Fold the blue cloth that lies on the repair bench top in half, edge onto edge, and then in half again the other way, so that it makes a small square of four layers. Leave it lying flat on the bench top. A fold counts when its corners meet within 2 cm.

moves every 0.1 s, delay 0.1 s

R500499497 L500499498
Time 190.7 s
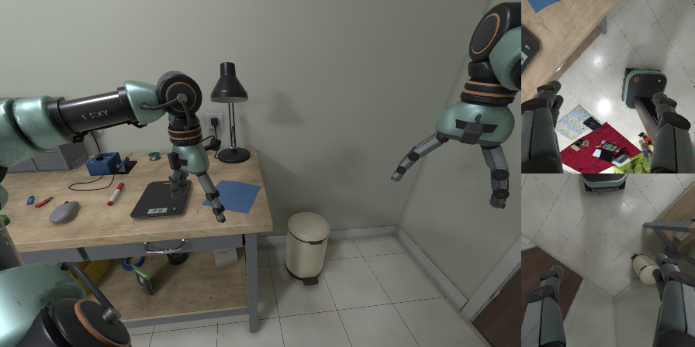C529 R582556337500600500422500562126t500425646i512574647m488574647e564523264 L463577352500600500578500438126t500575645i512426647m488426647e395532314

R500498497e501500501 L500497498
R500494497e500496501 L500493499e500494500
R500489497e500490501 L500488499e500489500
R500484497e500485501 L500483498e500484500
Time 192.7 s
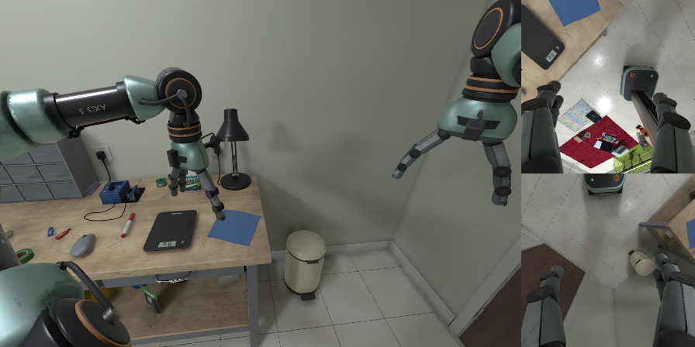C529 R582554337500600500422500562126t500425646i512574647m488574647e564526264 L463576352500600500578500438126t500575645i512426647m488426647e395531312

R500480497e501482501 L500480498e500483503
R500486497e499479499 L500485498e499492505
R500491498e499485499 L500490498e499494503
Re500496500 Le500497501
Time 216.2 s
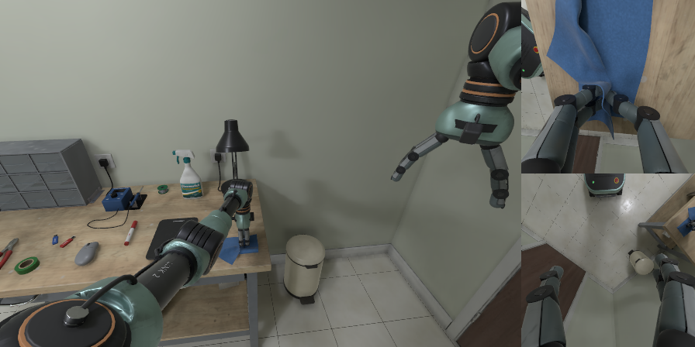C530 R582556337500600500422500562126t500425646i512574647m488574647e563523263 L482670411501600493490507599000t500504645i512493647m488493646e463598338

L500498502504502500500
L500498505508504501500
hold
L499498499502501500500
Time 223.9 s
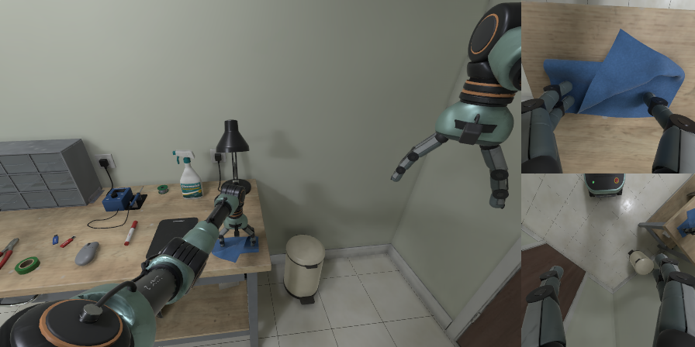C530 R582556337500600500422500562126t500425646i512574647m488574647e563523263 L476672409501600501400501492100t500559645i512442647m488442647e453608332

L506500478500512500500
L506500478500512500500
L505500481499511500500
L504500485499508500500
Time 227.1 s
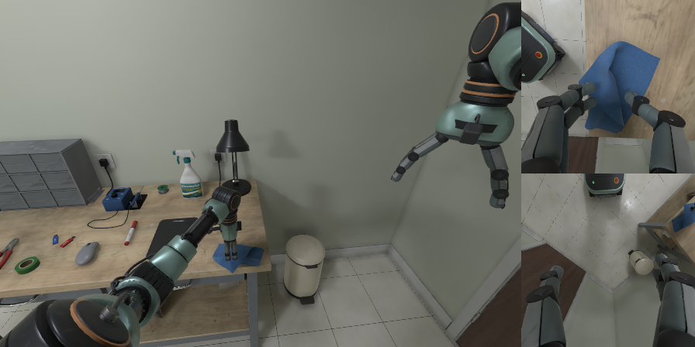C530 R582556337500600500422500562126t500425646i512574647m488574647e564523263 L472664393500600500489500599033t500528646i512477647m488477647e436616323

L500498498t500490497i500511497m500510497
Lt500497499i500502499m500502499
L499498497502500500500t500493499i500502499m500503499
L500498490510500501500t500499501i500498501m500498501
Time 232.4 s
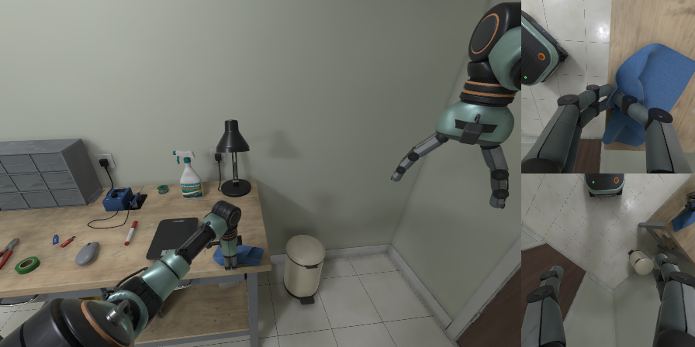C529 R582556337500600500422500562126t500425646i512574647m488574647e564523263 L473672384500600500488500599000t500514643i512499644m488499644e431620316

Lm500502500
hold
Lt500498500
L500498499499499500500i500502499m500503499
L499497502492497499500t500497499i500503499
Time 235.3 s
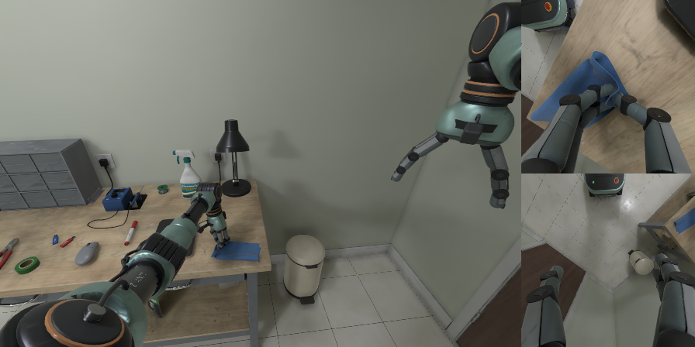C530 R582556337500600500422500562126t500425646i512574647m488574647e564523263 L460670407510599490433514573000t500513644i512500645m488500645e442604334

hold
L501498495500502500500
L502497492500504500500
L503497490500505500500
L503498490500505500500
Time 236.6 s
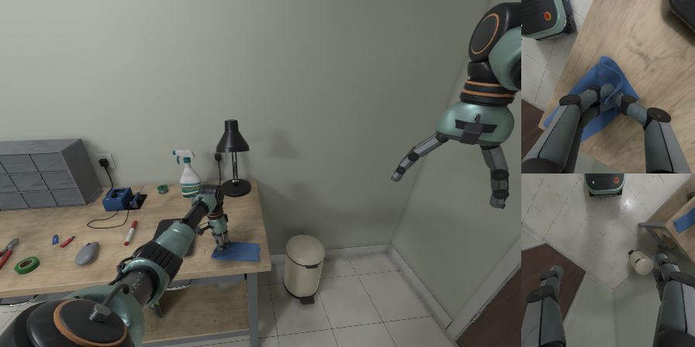C530 R582556337500600500422500562126t500425646i512574647m488574647e564523263 L461670403506599492439510579000t500513644i512500645m488500645e438609329

L498498501505500503500t500538503i500450503m500450503
L497498504504500503500t500537500i500453499m500453499
L497499505503500502500
L496499506502500501500
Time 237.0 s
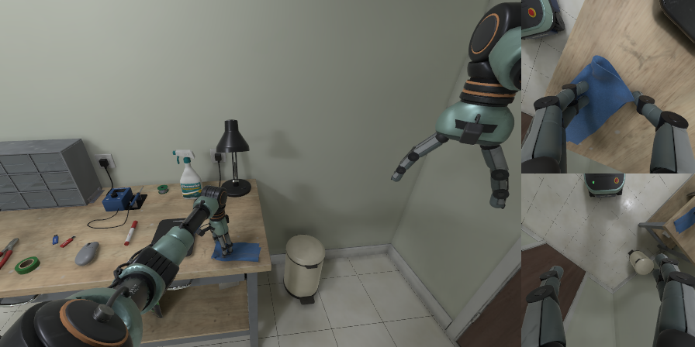C530 R582556337500600500422500562126t500425646i512574647m488574647e564523263 L460670405501600499439502579083t500552647i512452649m488452649e438610328

L495497507
L495496507
L496494506501500501500
L497490504502500502500i500499500
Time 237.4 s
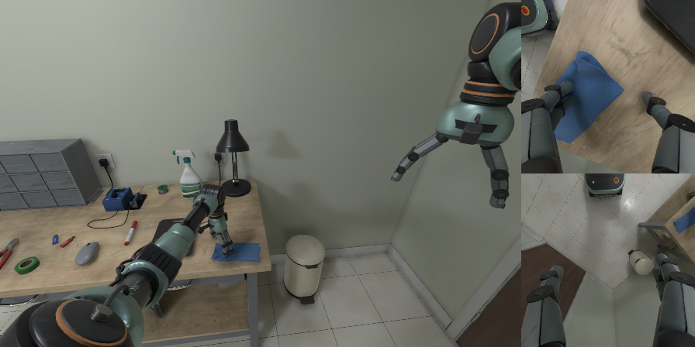C530 R582556337500600500422500562126t500425646i512574647m488574647e564523263 L458670408501600500439501579099t500559646i512443647m488443647e440608331

L498486502503501502500
L499481500502505501500
L501478498501511500500
L513478496500518500500
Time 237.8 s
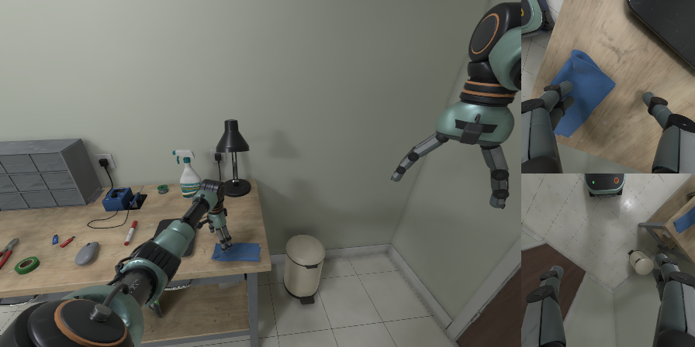C530 R582556337500600500422500562126t500425646i512574647m488574647e564523263 L457663410499600503443497582099t500559646i512442647m488443647e437607331

L526480494499523500500
L536487492499524500500
L540495491499524500500
L538499491499522500500
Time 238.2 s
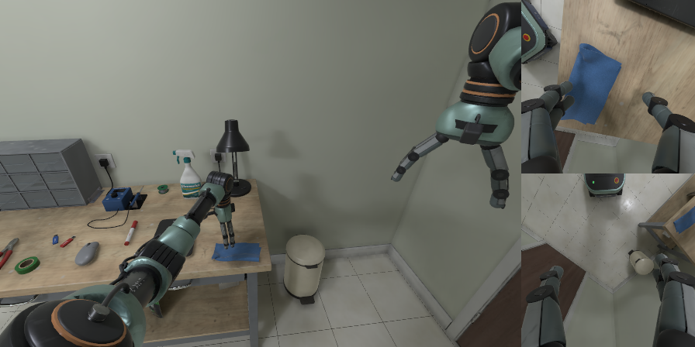C530 R582556337500600500422500562126t500425646i512574647m488574647e564523263 L469657407500600502474498596099t500559646i512442647m488443647e445609331

L531499492499518500500
L524499493499514500500
L517499495499510499500
L510498497500506499500
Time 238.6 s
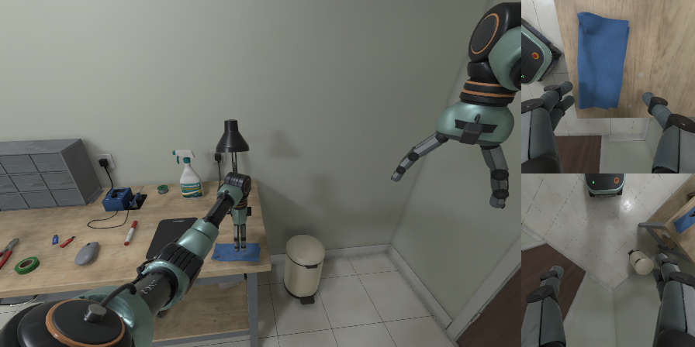C530 R582556337500600500422500562126t500425646i512574647m488574647e563523263 L482657405500600500499500600099t500559646i512442647m488443647e453610331

hold
hold
hold
hold
L510507505
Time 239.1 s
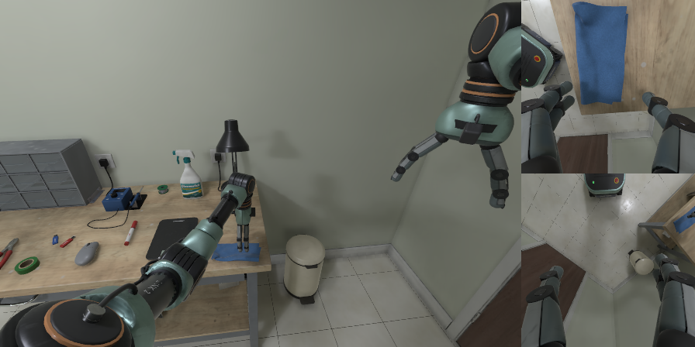C530 R582556337500600500422500562126t500425646i512574647m488574647e563523263 L484657405501600500503500600099t500559646i512442647m488443647e453610331

L519515511
L521519510
L515520505
L508517500
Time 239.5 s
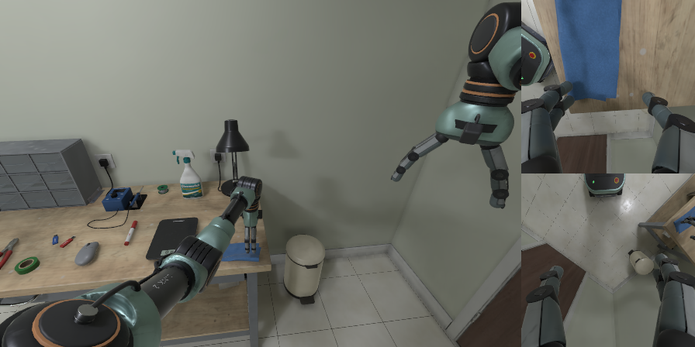C530 R582556337500600500422500562126t500425646i512574647m488574647e563523263 L491666409501600500503500600099t500559646i512442647m488442647e463605333

L503512498
L500506498
L500502497
L501500495
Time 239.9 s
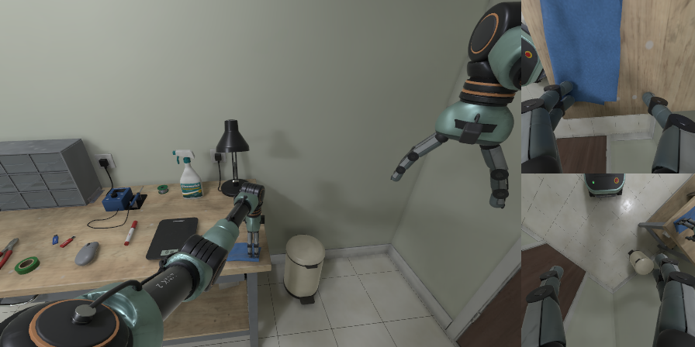C530 R582556337500600500422500562126t500425646i512574647m488574647e563523263 L492670409501600500503500600099t500559646i512442647m488442647e465605333

L500499492
L499498490
L499498490
L499498490
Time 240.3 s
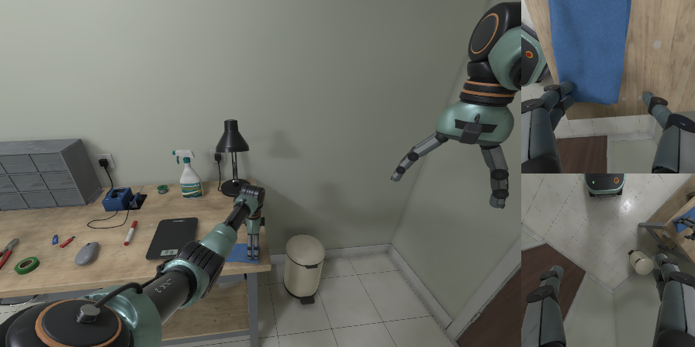C530 R582556337500600500422500562126t500425646i512574647m488574647e563523263 L492670406501600500503500600099t500559646i512442647m488442647e463609331

L499498490
L500497493
L500494496
L499487498
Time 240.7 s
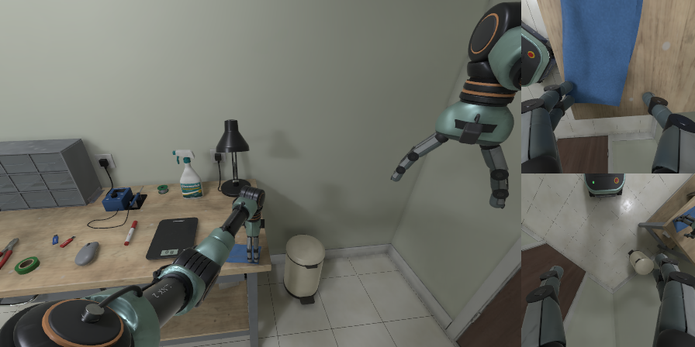C530 R582556337500600500422500562126t500425646i512574647m488574647e563523263 L492669403501600500503500600099t500559646i512442647m488442647e461612329

L498482498
L498487498
L499495498
hold
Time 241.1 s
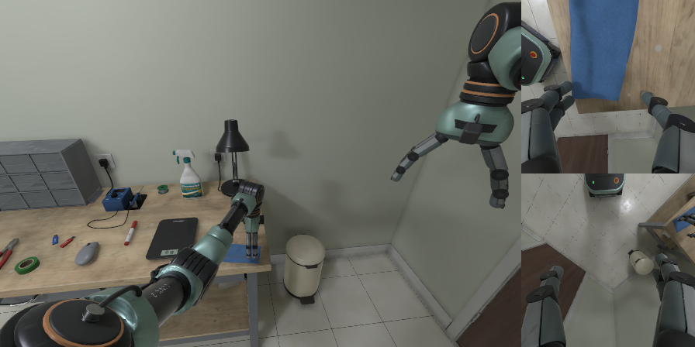C530 R582556337500600500422500562126t500425646i512574647m488574647e563523263 L491665403501600500502500600099t500559646i512442647m488442647e459611329

hold
L498496497500492500500
L494494496500483500500
L491493495500476500500
L489493494500471500500
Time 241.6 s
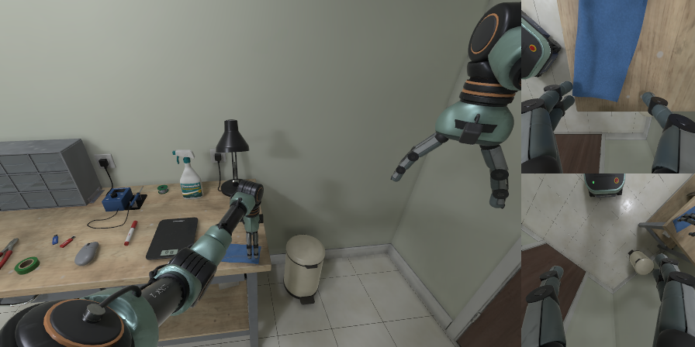C530 R582556337500600500422500562126t500425646i512574647m488574647e563523263 L489663402501600500485500599099t500559646i512442647m488442647e457612329

L489493493500469500500
L489492493499469500500
L489492494499469500500
L489492494500468500500
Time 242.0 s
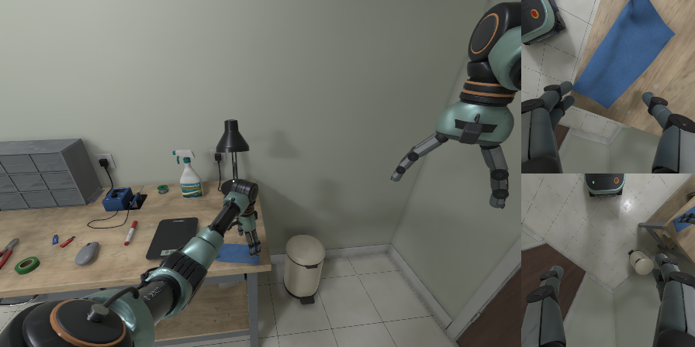C530 R582556337500600500422500562126t500425646i512574647m488574647e563523263 L485661400501600500443500582099t500559646i512442647m488442647e451613328

L488492493500468500500
L488492493500468500500
L489492494500469500500
L490492494499470500500
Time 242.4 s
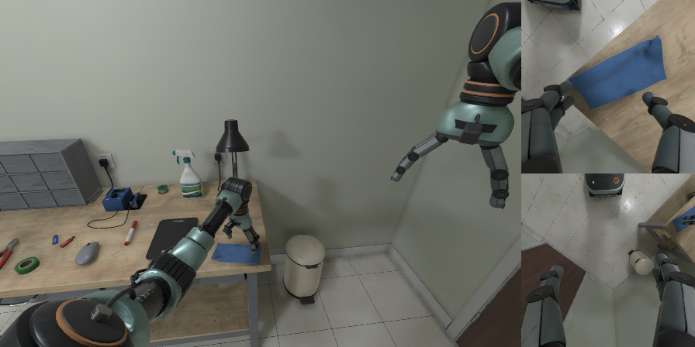C530 R582556337500600500422500562126t500425646i512574647m488574647e564523263 L480658398500600501411500546099t500559646i512442647m488442647e445614327

L491493495499473500500
L493494495500479500500
L496496497500489500500
L499498498500497500500
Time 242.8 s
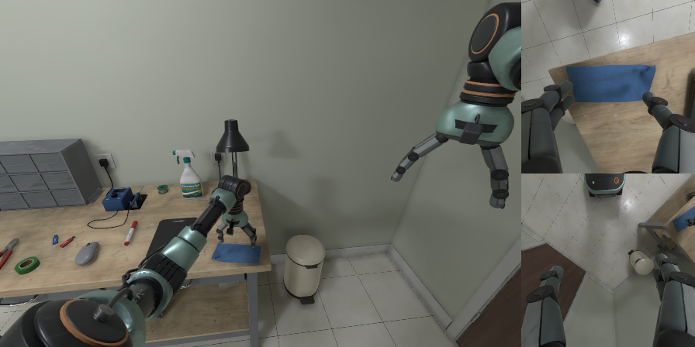C530 R582556337500600500422500562126t500425646i512574647m488574647e564523263 L476656396500600500401500512099t500559646i512442647m488442647e441613326

hold
hold
L500507502500500499500
L500516506500499499500
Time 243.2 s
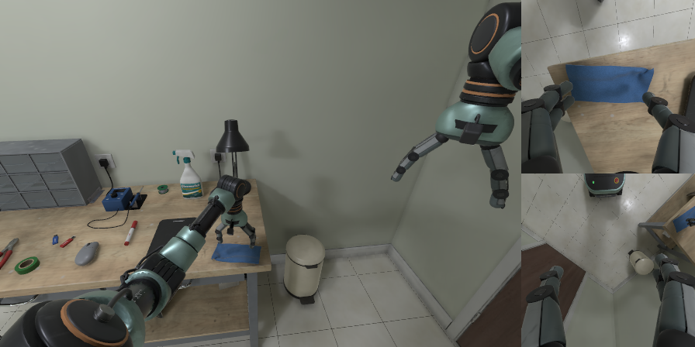C530 R582556337500600500422500562126t500425646i512574647m488574647e563523263 L476657397501600500401501511099t500559646i512442647m488442647e441613327

L500522508
L500524508500499500500
L500522505
L501518501
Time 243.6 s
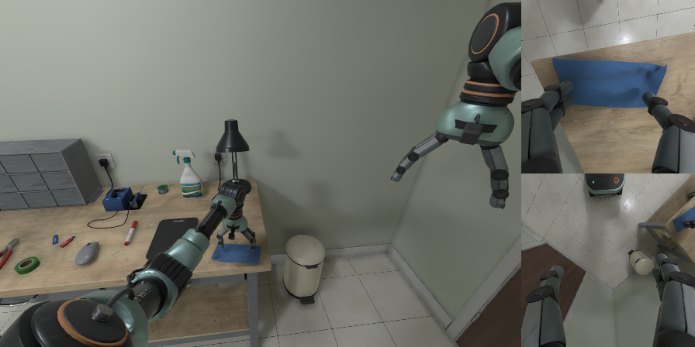C530 R582556337500600500422500562126t500425646i512574647m488574647e563523263 L476667401501600499400501509099t500559646i512442647m488442647e446614327

L500512499
L500507498
L500503498
L500500498
